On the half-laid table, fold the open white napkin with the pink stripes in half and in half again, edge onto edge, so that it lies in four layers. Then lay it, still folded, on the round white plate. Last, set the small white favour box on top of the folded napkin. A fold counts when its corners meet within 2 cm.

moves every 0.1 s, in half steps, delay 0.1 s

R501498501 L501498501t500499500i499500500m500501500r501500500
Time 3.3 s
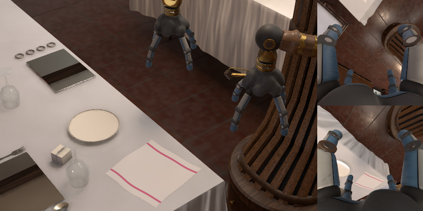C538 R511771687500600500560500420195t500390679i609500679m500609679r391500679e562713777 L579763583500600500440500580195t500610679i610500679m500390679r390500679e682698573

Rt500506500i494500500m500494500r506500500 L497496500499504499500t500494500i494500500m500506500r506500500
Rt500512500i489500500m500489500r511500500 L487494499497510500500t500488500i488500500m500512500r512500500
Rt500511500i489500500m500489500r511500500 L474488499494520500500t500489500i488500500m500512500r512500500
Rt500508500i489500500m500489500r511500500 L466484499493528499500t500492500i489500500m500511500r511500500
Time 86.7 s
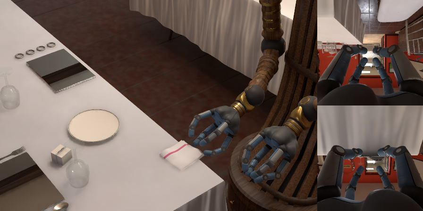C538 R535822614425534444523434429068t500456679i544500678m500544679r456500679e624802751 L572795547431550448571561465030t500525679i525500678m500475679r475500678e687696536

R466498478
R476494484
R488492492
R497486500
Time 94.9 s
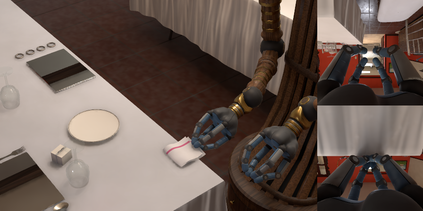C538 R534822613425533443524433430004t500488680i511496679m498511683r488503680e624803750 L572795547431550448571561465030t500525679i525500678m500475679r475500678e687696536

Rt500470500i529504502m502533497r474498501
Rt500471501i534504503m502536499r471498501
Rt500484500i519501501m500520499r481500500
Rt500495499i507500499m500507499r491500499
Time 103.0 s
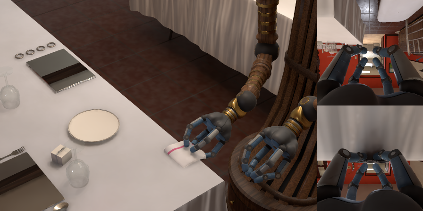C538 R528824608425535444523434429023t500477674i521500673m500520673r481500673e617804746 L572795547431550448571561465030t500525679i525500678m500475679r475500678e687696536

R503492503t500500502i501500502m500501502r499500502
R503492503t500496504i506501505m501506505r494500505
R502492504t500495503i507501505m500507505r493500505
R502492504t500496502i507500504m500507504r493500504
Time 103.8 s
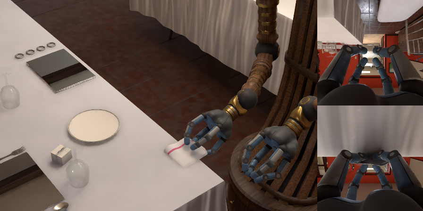C538 R528821609425534444523434429029t500475678i525500677m500524677r476500677e618804746 L572795547431550448571561465030t500525679i525500678m500475679r475500678e687696536

Rr499500501
Ri501500501m500501501r499500501
Rr499500501
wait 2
R500500503499500501500t500497500i503500500m500503500r497500500
Rt500487501i512500501m500512501r487500501
R501502501497500503500t500479501i522500501m500523501r477500501
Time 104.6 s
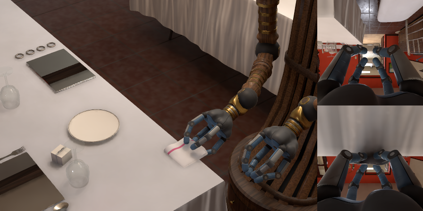C538 R528821609425534443524434429033t500474678i528500678m500527678r474500679e618804746 L572795547431550448571561465030t500525679i525500678m500475679r475500678e687696536

R501502501496500504500t500478500i522500500m500523500r476500500
R500504503t500484500m500516500
R500504503497500503500
R500502503496500504500i503500500
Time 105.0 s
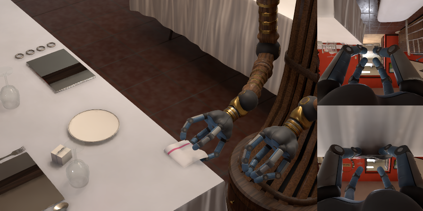C538 R528822609424531443525433430081t500450679i550500679m500550679r450500679e619804747 L572795547431550448571561465030t500525679i525500678m500475679r475500678e687696536

R503502503496500504500
R502504504496500504500
R500504503
R500504503499500504500
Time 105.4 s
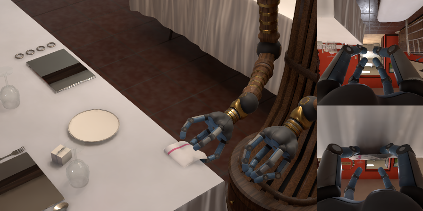C538 R529823609423527442527432432086t500447679i553500679m500553679r447500679e620803747 L572795547431550448571561465030t500525679i525500678m500475679r475500678e687696536

R500506503496500504500
R500506503496500504500
R499504501496500504500
R501506501497500503500
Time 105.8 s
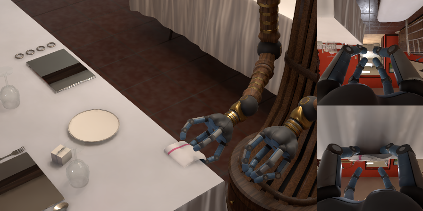C538 R528824609422523442529431433086t500447679i553500679m500553679r447500679e620803748 L572795547431550448571561465030t500525679i525500678m500475679r475500678e687696536

R501506501497500503500
R500504503496500504500
R500504503496500504500
R500504503497500503500
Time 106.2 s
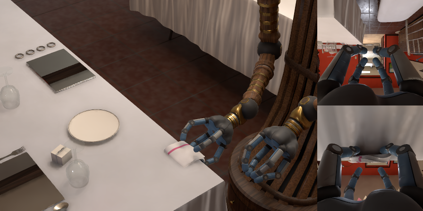C538 R528825609422520441531431435086t500447679i553500679m500553679r447500679e621803748 L572795547431550448571561465030t500525679i525500678m500475679r475500678e687696536

R500502503497500503500
R500502503
hold
hold
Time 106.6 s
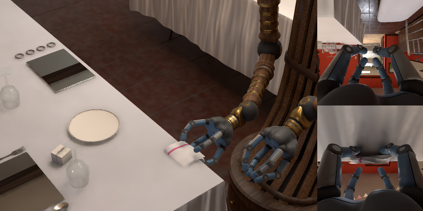C538 R528826609421517441533430436086t500447679i553500679m500553679r447500679e621803748 L572795547431550448571561465030t500525679i525500678m500475679r475500678e687696536

hold
R501500501499500501500t500506500i495500500m500495500r505500500
R503502500498500506500
R504502501496500507500t500506500i495500500m500495500
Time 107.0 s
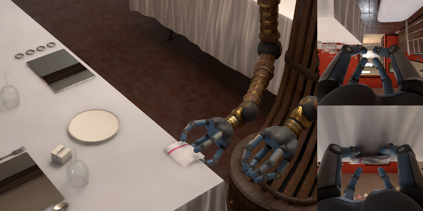C538 R529827609421516441533430437081t500450679i551500679m500551679r449500679e621803748 L572795547431550448571561465030t500525679i525500678m500475679r475500678e687696536

R504502501495500506500t500504499i495500499m500495499r505500499
R504504501495500506500t500512496i484500495m500484495r516500495
R504504501493500507500t500500499i499500500m500499500r502500500
R504504501493500507500t500497501
